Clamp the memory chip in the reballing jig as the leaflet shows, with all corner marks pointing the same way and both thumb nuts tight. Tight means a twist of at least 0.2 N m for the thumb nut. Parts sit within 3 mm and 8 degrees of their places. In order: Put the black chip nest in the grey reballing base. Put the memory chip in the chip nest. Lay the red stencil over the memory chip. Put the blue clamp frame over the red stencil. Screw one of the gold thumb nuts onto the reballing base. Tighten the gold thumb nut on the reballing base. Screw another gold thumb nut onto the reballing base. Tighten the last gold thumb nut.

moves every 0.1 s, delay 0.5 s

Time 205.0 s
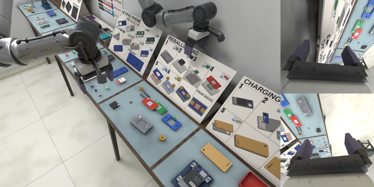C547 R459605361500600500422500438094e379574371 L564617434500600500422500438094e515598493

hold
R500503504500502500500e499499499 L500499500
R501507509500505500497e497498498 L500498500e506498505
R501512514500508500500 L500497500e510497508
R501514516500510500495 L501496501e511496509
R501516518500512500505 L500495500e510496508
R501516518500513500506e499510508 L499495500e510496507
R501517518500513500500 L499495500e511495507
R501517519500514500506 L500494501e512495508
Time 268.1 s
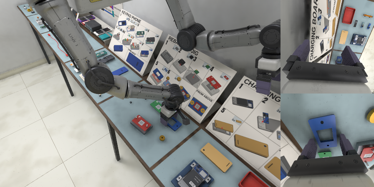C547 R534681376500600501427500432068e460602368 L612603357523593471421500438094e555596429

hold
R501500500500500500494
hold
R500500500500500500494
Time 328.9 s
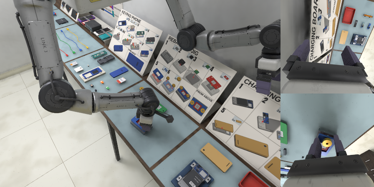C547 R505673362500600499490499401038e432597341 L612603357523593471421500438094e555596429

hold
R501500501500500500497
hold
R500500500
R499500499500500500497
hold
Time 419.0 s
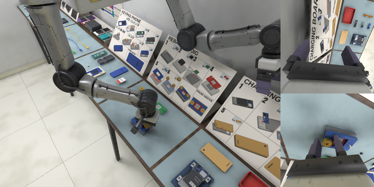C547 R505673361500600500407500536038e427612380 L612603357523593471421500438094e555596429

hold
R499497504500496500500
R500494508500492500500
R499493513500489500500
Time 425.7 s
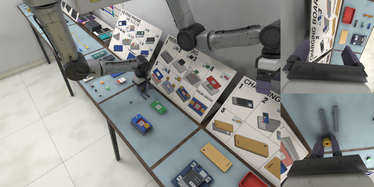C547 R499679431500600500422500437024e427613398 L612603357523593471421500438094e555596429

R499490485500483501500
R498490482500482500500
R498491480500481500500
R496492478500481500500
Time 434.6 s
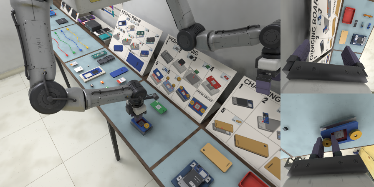C547 R492673375500600500552500415024e424597341 L612603357523593471421500438094e555596429

R501500500500516500500
R501500500500516500500
R501500500500516500500
R501500500500516500500
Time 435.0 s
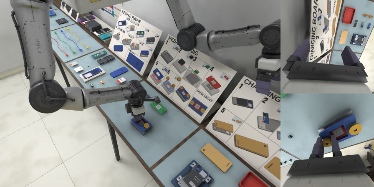C547 R492673375500600500531500405024e422599344 L612603357523593471421500438094e555596429

R501500499500516500500
R501500499500516500500
R501500499500517500500
R500500500500517500500
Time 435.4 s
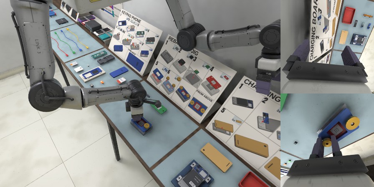C547 R493673375500600500508500400024e420601347 L612603357523593471421500438094e555596429

R500500500500513500500
R500500499500507500500
hold
hold
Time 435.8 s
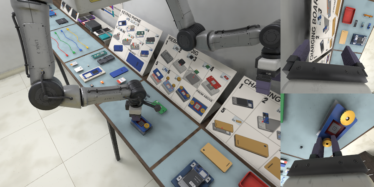C547 R493673375500600500485500401024e418603351 L612603358523593471421500438094e555596429

R500500499500501500500
R501500500500514500500
R501500500500529500500
R501500500500538500500
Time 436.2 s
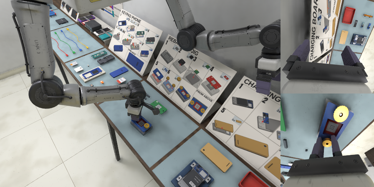C547 R493673375500600500470500405024e417604353 L612603358523593471421500438094e555596429

R501500500500539500500
R501500500500540500500
R501499499500540500500
R500499499500540500500
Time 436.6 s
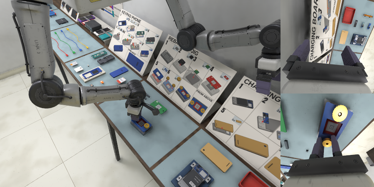C547 R493673375500600500452500412024e416605356 L612603357523593471421500438094e555596429

R501499499500539500500
R501500499500539500500
R501500499500540500500
R501500499500540500500
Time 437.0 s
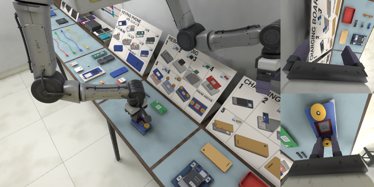C547 R493673375500600500416500446024e413609366 L612603358523593471421500438094e555596429

R500500499499539500500
R500500499499539500500
R500500499500540500500
R500500499500540500500
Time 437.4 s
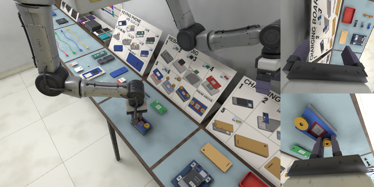C547 R493673375500600501400500498024e413612378 L612603358523593471421500438094e555596429

R500500499500539500500
R500500499500539500500
R500500499500539500500
R500500499500539500500
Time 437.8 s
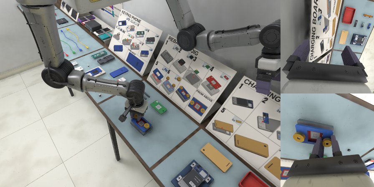C547 R493673374500600500419500559024e414613391 L612603358523593471421500438094e555596429

R500500499500540500500
R499500499500538500500
R499500499500525500500
R499500500500510500500
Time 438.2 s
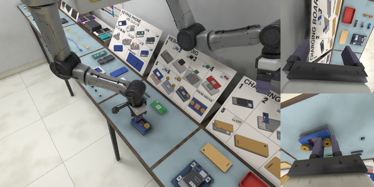C547 R493673374500600500456500590024e418612405 L612603358523593471421500438094e555596429

hold
hold
R499500500500500500515
R499500500500500500514
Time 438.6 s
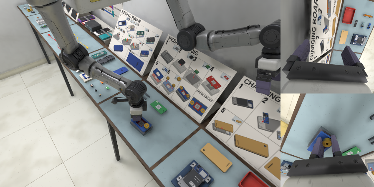C547 R493673374500600500509500600024e424610416 L612603358523593471421500438094e555596429

hold
hold
R500500500
hold
hold
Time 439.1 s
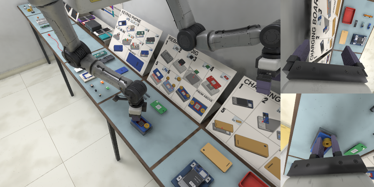C547 R493673374501600500513500599024e425610417 L612603357523593471421500438094e555596429

hold
hold
hold
hold
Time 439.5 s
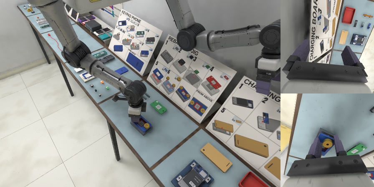C547 R492673374500600500513500599038e425610417 L612603357523593471421500438094e555596429

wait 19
Re496502494
Re489504483
Re484506474
Re484505470
Re486504472
hold
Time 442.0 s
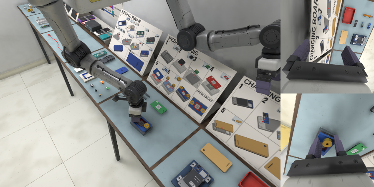C547 R493673374501600500513500599038e424610416 L612603358523593471421500438094e555596429

hold
hold
hold
hold
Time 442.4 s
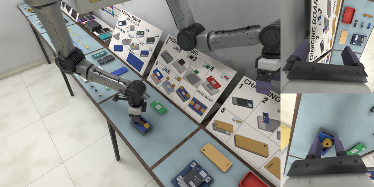C547 R492673374500600500513500599038e418612405 L612603357523593471421500438094e555596429

R500500500500498500500
R500500500500487500500
R500500500500475500500
R499500499500469500500
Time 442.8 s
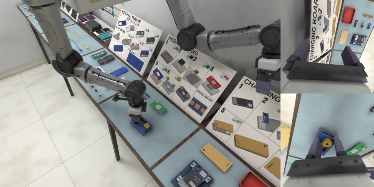C547 R493673374500600500513500599038e418613404 L612603357523593471421500438094e555596429

R500500500500467500500
R500500500500467500500
R500500500500468500500
R500500500500468500500
R500500500501467500500
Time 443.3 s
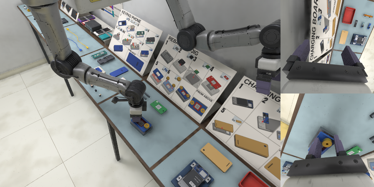C547 R493673374500600500490500599038e416613398 L612603357523593471421500438094e555596429

R500500500501467500500
R500500500500468500500
R500500501500468500500
R500500500500468500500
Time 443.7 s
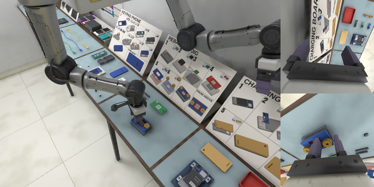C547 R493673374500600500441500581038e413613389 L612603357523593471421500438094e555596429

R500500499500467500500
R500500499501468500500
R500500500501468500500
R500500500500468500500
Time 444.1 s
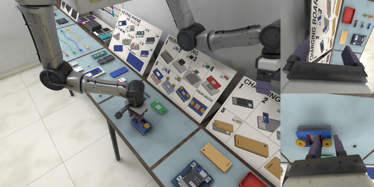C547 R493673375500600500411500546038e412612380 L612603357523593471421500438094e555596429

R500500500500468500500
R500500500500468500500
R500500500500467500500
R500500500501467500500
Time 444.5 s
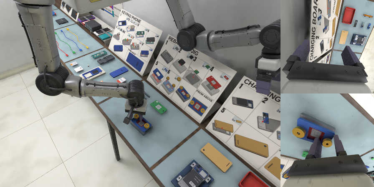C547 R493673374500600501400500501038e413610371 L612603357523593471421500438094e555596429

R500500500501468500500
R501500500500468500500
R500500500500467500500
R500500500500467500500
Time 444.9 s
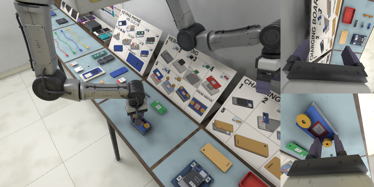C547 R493673375500600500410500456038e414608363 L612603357523593471421500438094e555596429

R500499500500468500500
R500499500500468500500
R500500500500470500500
R500500500500481500500
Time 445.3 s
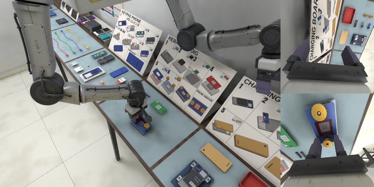C547 R493673375500600500435500424038e416606356 L612603357523593471421500438094e555596429

R500500500501492500500
R500500501
hold
hold
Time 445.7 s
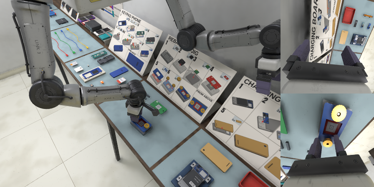C547 R493673375500600500476500403038e419603350 L612603357523593471421500438094e555596429

hold
hold
R500500500500500500497
hold
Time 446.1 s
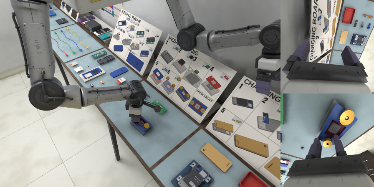C547 R493673375500600501488501401038e419602349 L612603357523593471421500438094e555596429

hold
R500500500500501500497
hold
R500500500500500500497
hold
R500500500500500500497
hold
